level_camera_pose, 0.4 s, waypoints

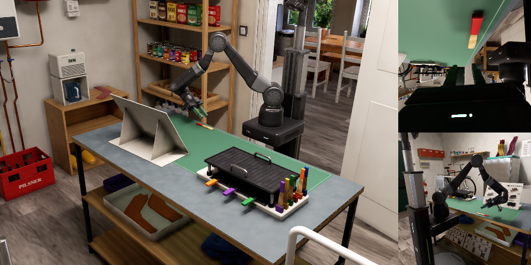R 31 796 2049, 60 53 -60, 65 10 75, 34. Base. Camera 875, 0 40 92, 100 -1 0
R508699762560553440565510575034 B500500500

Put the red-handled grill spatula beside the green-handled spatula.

R500707777564548441567501574034
